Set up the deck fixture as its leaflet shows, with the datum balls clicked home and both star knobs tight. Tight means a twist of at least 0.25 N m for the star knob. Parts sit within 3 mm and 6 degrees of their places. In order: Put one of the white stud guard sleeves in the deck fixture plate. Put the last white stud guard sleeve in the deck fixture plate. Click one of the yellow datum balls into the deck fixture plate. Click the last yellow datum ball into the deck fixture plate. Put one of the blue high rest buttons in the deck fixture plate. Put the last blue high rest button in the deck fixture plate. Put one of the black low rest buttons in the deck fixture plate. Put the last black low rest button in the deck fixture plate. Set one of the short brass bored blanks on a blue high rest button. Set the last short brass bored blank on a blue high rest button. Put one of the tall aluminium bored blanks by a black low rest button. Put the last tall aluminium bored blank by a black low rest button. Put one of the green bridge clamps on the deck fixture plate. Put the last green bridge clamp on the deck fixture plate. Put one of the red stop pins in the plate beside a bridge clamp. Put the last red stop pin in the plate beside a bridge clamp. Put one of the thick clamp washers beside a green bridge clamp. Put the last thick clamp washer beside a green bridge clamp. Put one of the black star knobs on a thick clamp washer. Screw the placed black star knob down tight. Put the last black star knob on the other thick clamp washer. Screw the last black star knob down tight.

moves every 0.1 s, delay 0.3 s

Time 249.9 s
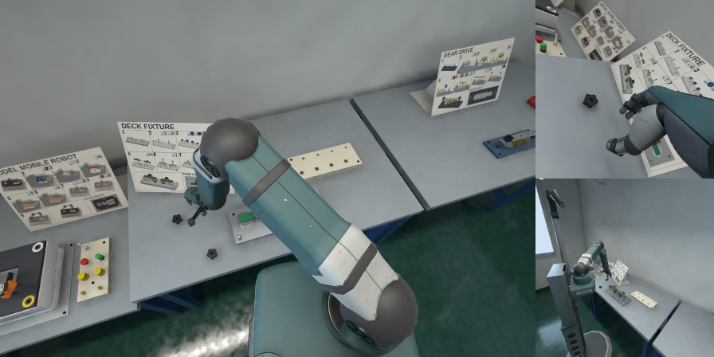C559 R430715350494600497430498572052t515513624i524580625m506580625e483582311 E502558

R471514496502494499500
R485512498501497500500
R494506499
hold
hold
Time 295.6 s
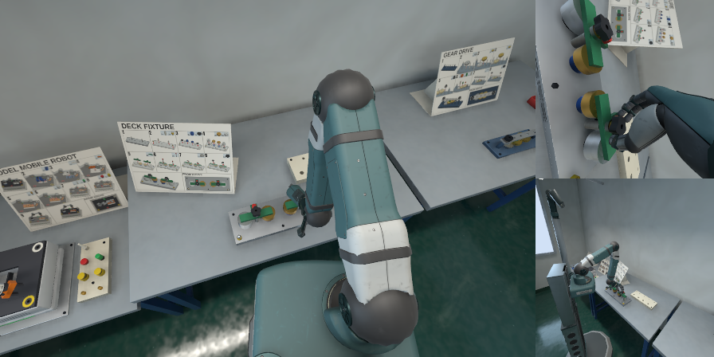C559 R530711356537586534433499575035t515521624i524571625m507571625e530577333 E502558

R501500500497504503500t500509498i499495498m500496498
R502499502491514511500t501518495i498490497m499492496
R502498504488523517500t502520494i498489497m499490496
R503498504489526519500t503520494i498489497
R503498503491527519500t503523493i499488497m500489497
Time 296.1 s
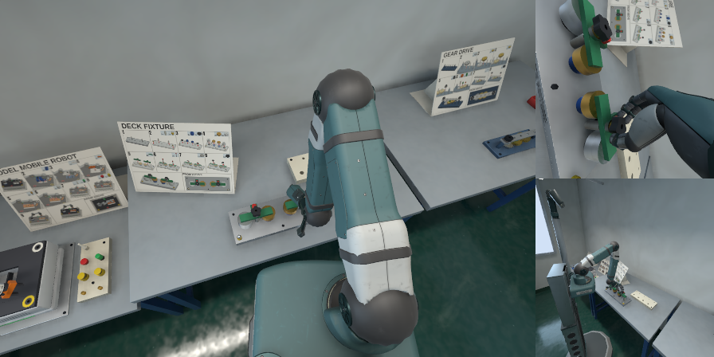C559 R530711356536588532435499576030t515524624i524568625m507568625e530576333 E502558

R503498502493527519500t503525492i498487496m500488496
R504499502496527518500t503527491i498486496
R504499501498526518500i498487496
R504499500499526518500
R504500499501526519500
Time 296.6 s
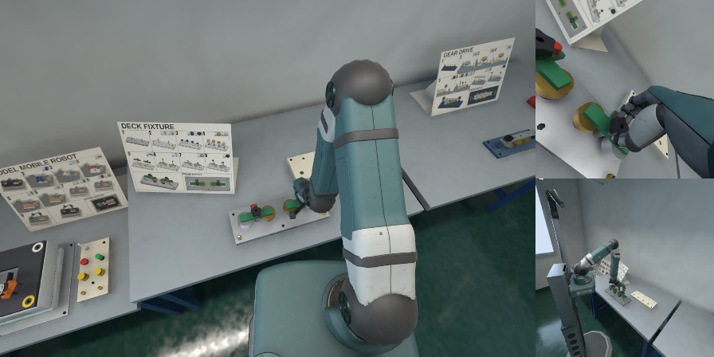C559 R530711357511599504476499597026t514526624i524566625m506566624e535571330 E502558

R503500498503527520500
R503501497506527521500
R503501497509527523500
R502502496513526525500
R502502496513522523500
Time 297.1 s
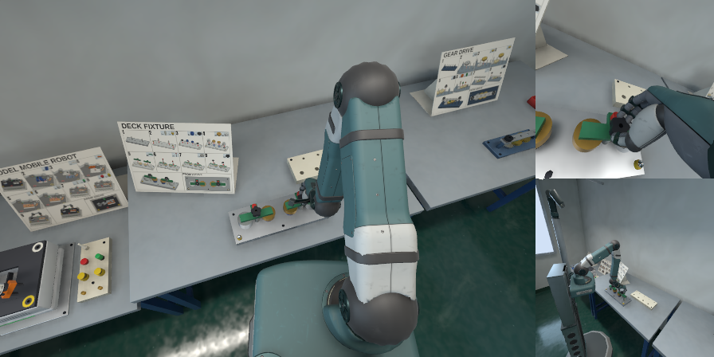C559 R531711357478597507525499597025t514526624i525566625m506566624e539573332 E502558

R501501498507512513500
R500501499
R499501500501501501500t506527491i496486495
hold
hold
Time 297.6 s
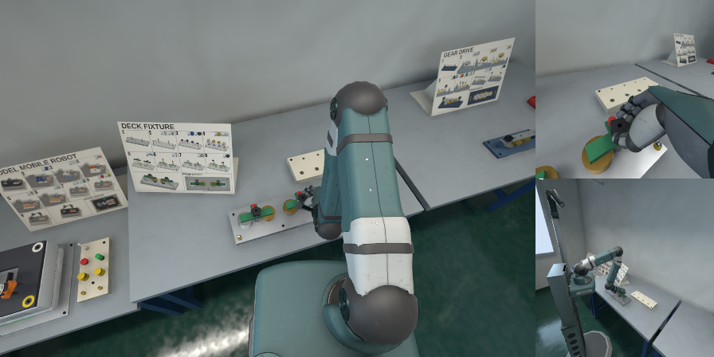C559 R532711356453580537561499579026t513526624i525567625m506566624e541587338 E502558

R499500500t504517496i498491498m500493498
Rt500503500i500498500m500499500
Rt500498500i500502500m500502500
Rt500497499i500504499m500504500
Rt501493499i500509499m500509500
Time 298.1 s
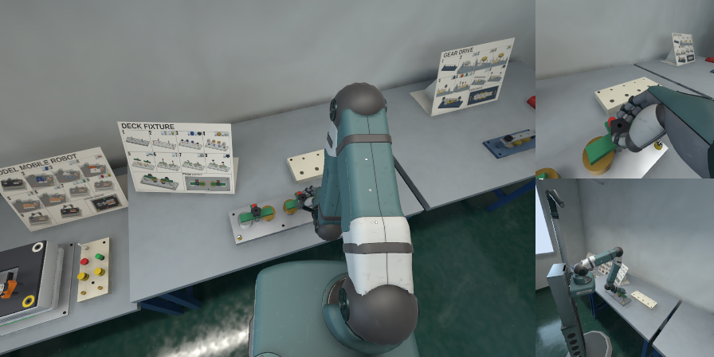C559 R532711356453579538562499578027t513525624i525567626m505566624e541588339 E502558

Rt502488500i500514500m501513501
Rt502491501i499510500m501509501
Rt501496501i498504500
hold
hold
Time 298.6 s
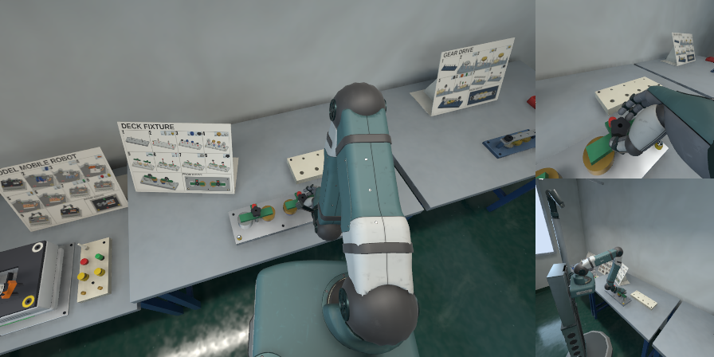C559 R531711356453579538562499578048t514516624i526579625m506577625e540588339 E502558

R500499500498498498500
R499497501495493492500
R498495502493487486500
R498495503491482481500
R497495503491477479500
R496496503492474478500
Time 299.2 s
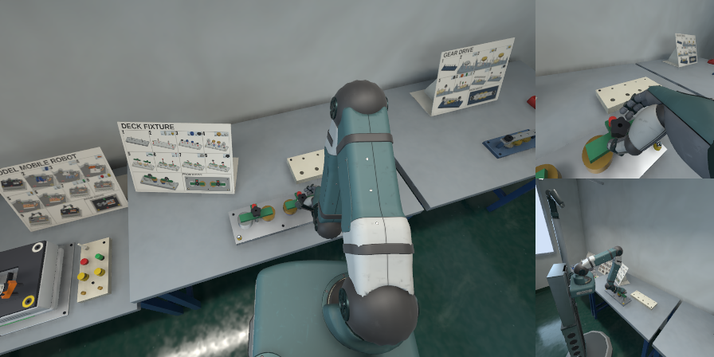C559 R531711356455583533558499581051t515514624i524580625m506579625e540584337 E502558

R496498502494473478500
R496499502496472479500
R496499501498472479500
R496499500502471479500
R496500499505472480500
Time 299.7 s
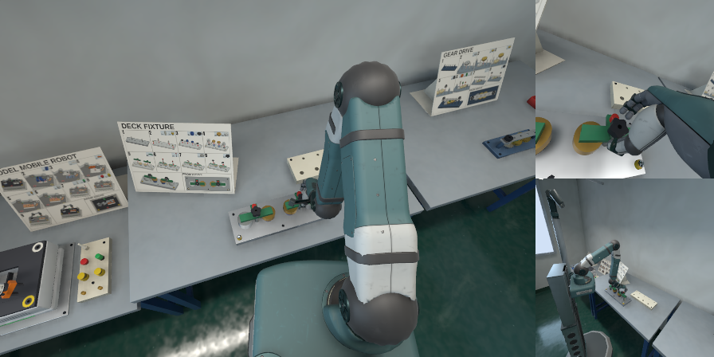C559 R531710357483598507519497598051t515514624i524580625m506579625e538572331 E502558

R496501498507472480500
R497501497508473480500
R497502497508475481500
R497503498508478483500t500507500i500495500m500495500
R498505498507483487500
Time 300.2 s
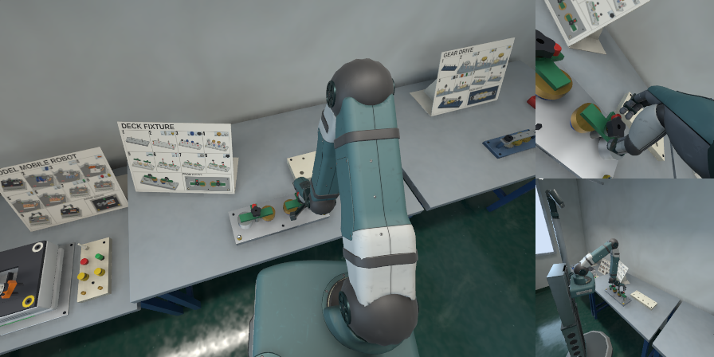C559 R530710357518598511465496594051t515514624i524580625m506579625e534570330 E502558

R499505498505490492500i500495500m500495500
R500503499503495496500t500505500i500495500m500495500
Rt500504500i500496500m500495500
Rt500504500i500496500m500495500
Rt500504500i500496500m500495500
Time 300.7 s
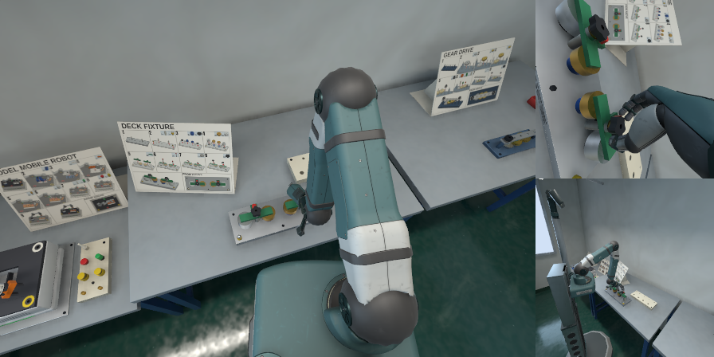C559 R530711356537587533434499575040t515520625i524575625m506575625e530576333 E502558

Rt500505500i500496500m500495500
Rt500500499i500496500m500495500
Rt501509498i500497499m500496498
R501500500498504504500t502520494i499492498m500492496
R502499502492514511500t503531490i498487496m499488494
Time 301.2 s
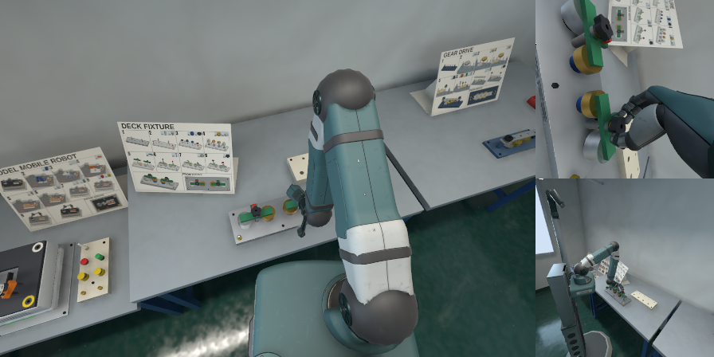C559 R530711357537586534433499574030t515524625i524570625m506568626e530577333 E502558

R502498503488523518500t504530490m499487495
R502498504488526520500i498486496m499486495
R503498504490527519500m500486495
R504499503493527518500
R504499502496527518500t506529489
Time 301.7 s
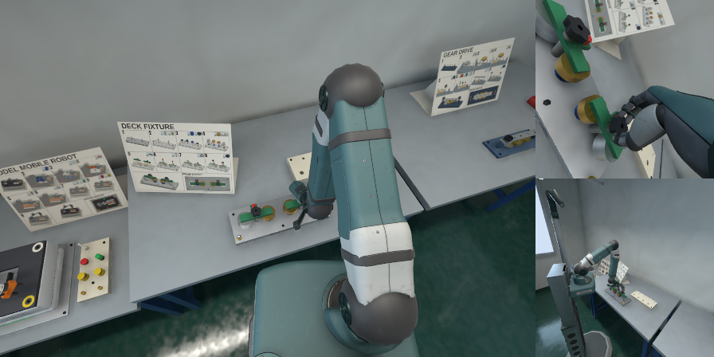C559 R530711357526595516453498588026t513527624i524568625m505567625e532573332 E502558

R504499501498527518500
R504500500499527519500
R504500499501527519500
R504500499504527520500
R503501498506527521500
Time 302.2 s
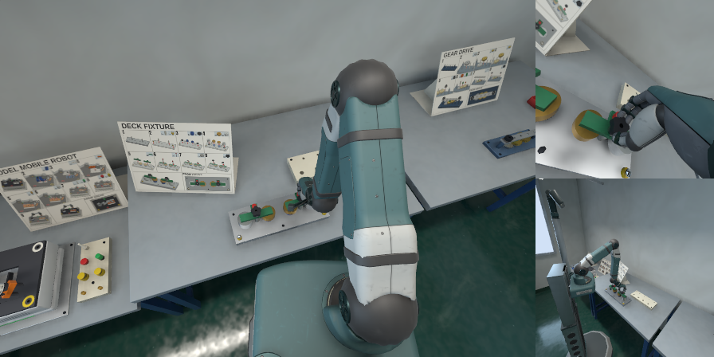C559 R531711357495600501501499600025t513527624i524567625m506566624e536571330 E502558

R503502497509527523500t509528490
R504503497513527525500
R504503496513523523500
R502502498508512513500
R501502500502504505500t512528490i496486496
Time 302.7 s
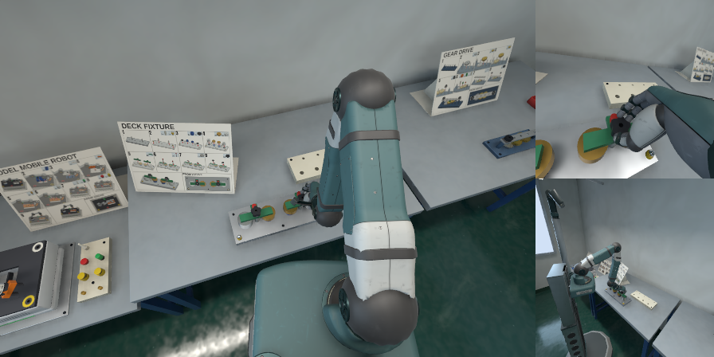C559 R531711357462590523548498588025t510527624i525568625m506567624e539578335 E502558

Rt513528490i497491497m499485494
hold
hold
Rt509518495i498494498m500491497
R500502501499499499500t502503500i500499500m500498500
R500500502496495494500t500498500i500502500m500502500
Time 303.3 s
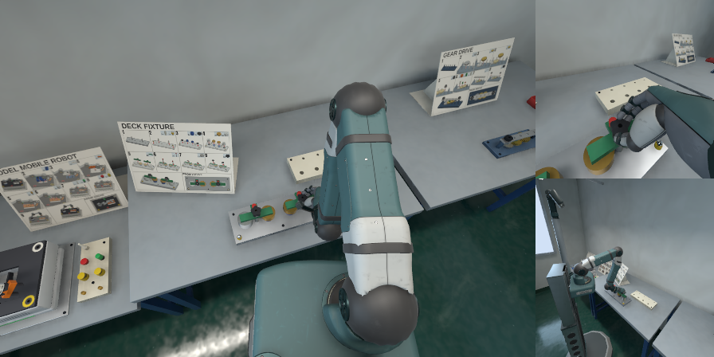C559 R531711356453579538562499579023t510528623i524564624m505567625e540587339 E502558

R499498503492490489500t500496500i500504500m500504500
R498497503490483483500t501492500i500510501m500508500
R497496503490477478500t504486500i501519502m501511500
R496497503491474477500t505490500i500520501
R496498503493473478500t504495500i499508500
R496498502495472478500i499499500
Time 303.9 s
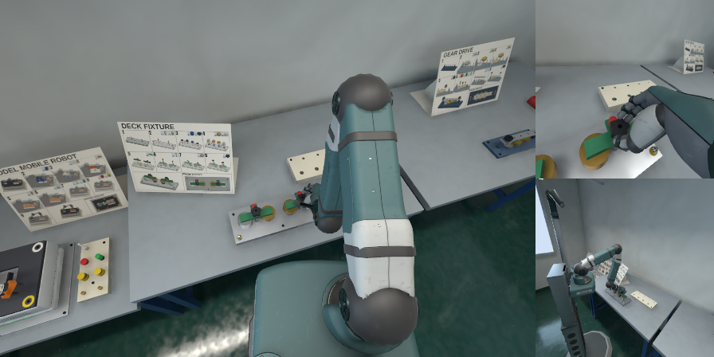C559 R531710357461589525550497587031t509523624i524566624m505572625e540580336 E502558

R496498501497472479500
R496499500501472480500
R496500499504472480500
R496501498507472480500
R496501497508472480500
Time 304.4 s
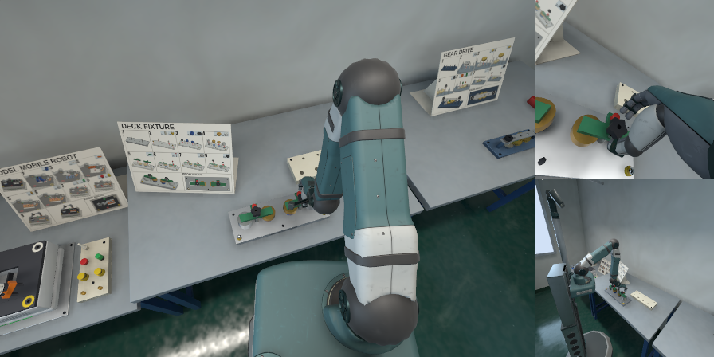C559 R531709357495600503500497600052t514513624i524580625m506580625e537570330 E502558

R497502497508474480500
R497502497508477482500t501505500i500495500m500495500
R498504498507482486500
R499506498506488490500t501505500i500495500m500495500
R499504499504494495500t500504500i500495500m500495500
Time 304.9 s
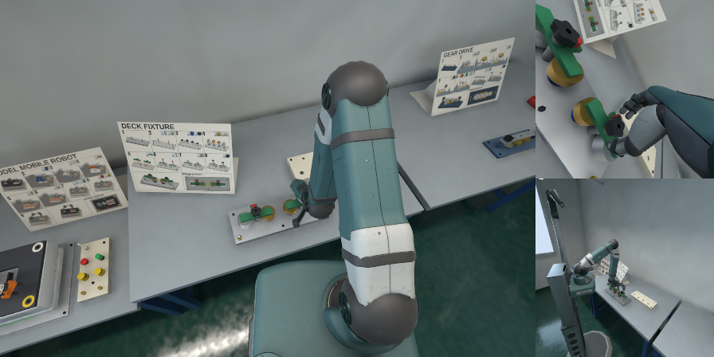C559 R530710357528594520449497586052t514513624i524580625m506580625e532572331 E502558

Ri500495500m500495500
Rt500503500i500495500m500495500
Rt500503500i500495500m500495500
Rt500503500i500500499m500495500
Rt500503500i500501499m500495500
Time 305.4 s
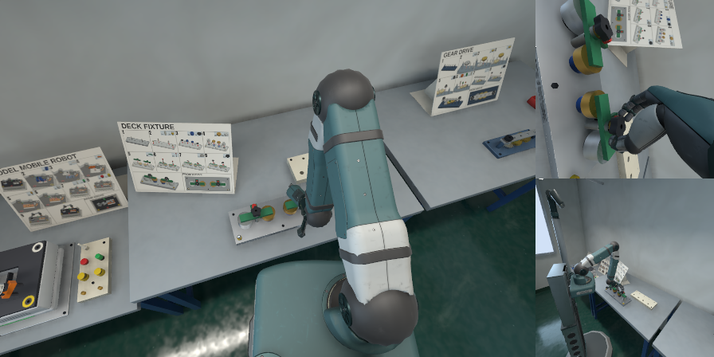C559 R530711356537586535433499574038t515520624i524572625m506572625e530577333 E502558

Rt500499500i500501500m500495500
R501500500498502501500t500504500i500496500m500498499
R502500502493512510500t501516497i499490499m500493497
R503499503487523518500t502527492i498486496m499488494
R503498503487529521500t503525492
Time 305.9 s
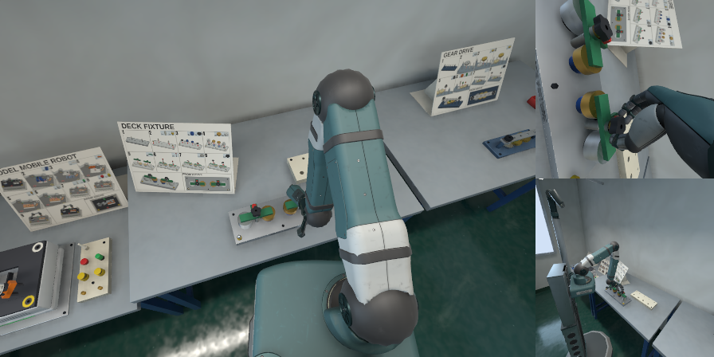C559 R530711356537586535433499575032t515522624i524572625m506567626e530577333 E502558

R504498503490530521500t506526491i498487496m499487495
R505498502493530521500t509527491
R506498501495530521500t512527491
R506499500497531521500t513528491
R506500499499529520500
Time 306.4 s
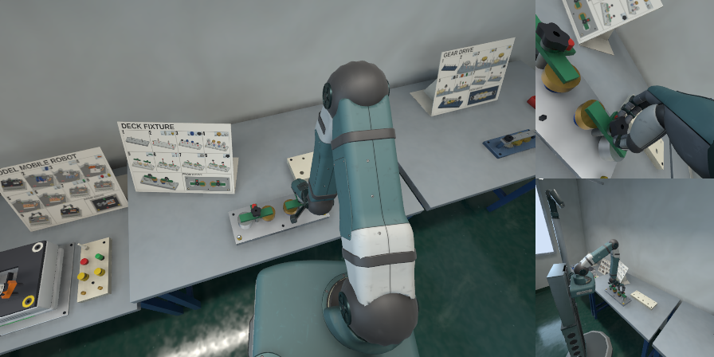C559 R530711357517598507467498594028t509524624i524568625m506566624e534571330 E502558

R505500499500518512500t516527491m499485495
R503500499500507505500
Rt518527491
hold
Rt520527491m498483494
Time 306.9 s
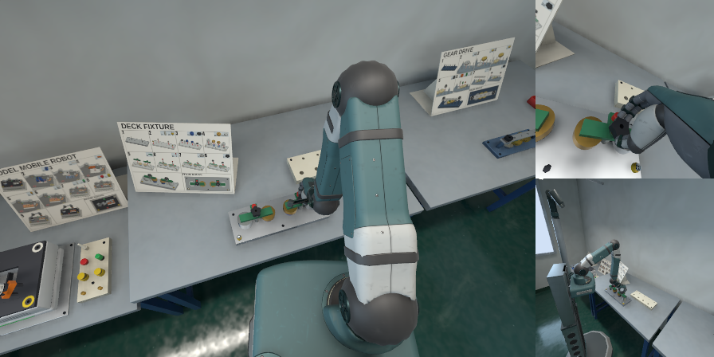C559 R530711357485599503515499599027t506525623i524566624m507568624e537572331 E502558

hold
Rt521528490
hold
Rt515521494i498492498m499487496
Rt505507499i499497499m500495499
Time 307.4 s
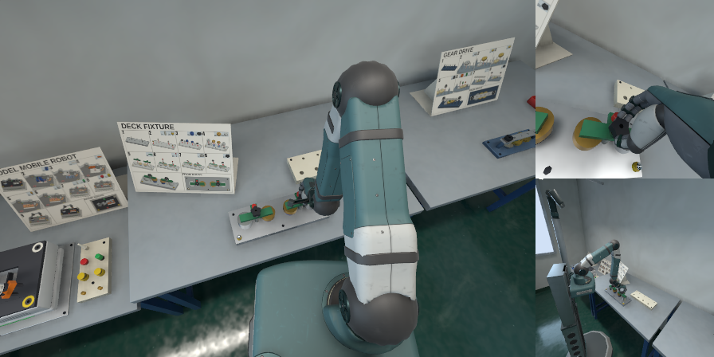C559 R530711357484599504516499599027t507525623i524567624m507568625e537572331 E502558

R501498499t500499500i500501500m500501500
R500489499t500497500i501503500m500503500
R499478499500499499500t501499500i500501500m499500500
R493464496500493496500t501498500i500502500m500501500
R487454494499487494500t503488500i500513500m500512500
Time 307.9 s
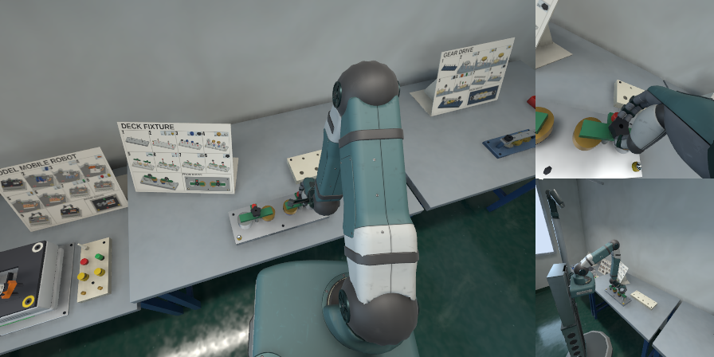C559 R530711357484599504516499599030t507524623i523568625m507569625e537572331 E502558

R482450493499484492500t505476501i500525501m500522501
R481453492500483492500t506468500i500533500m500532501
R483464493500485493500m500525500
R487477495499489495500t503487498
R492489498499493497500t502496499
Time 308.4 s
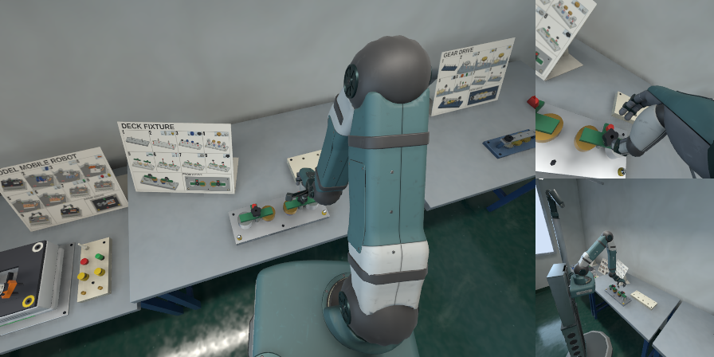C559 R526691355492600501500499600054t510512624i524581625m507581625e535552314 E502558

R496497499
Ri500502499
hold
hold
hold
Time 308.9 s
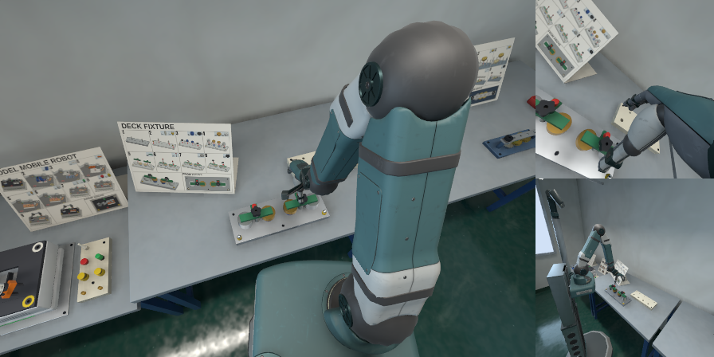C559 R521680352500600500482500598096t515488623i524604625m507606626e534543301 E502558

hold
hold
hold
hold
hold
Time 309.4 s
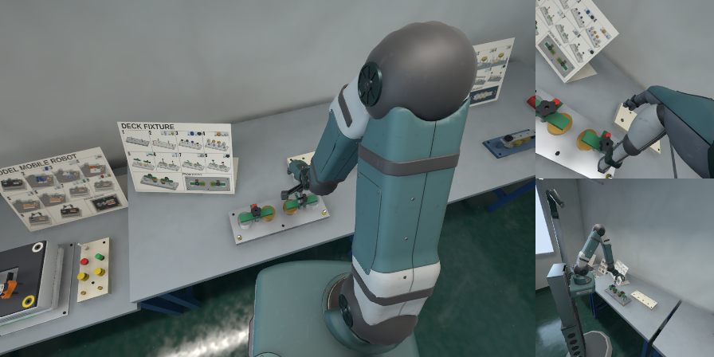C559 R521680352500600500483500598096t515488623i523602626m507606626e533543301 E502558

hold
hold
hold
hold
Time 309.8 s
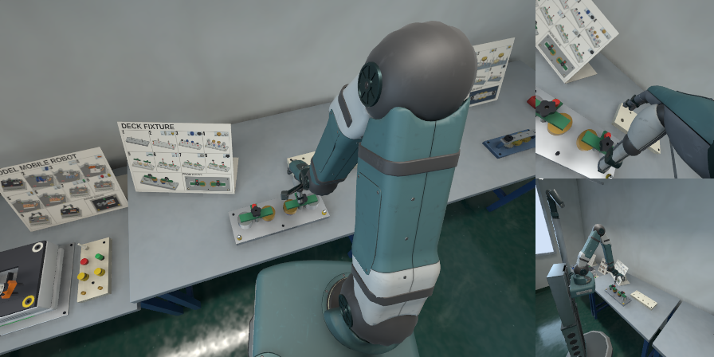C559 R521680352500600500483500598096t515488623i523602626m507606626e533543301 E502558

hold
hold
hold
hold
hold
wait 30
done
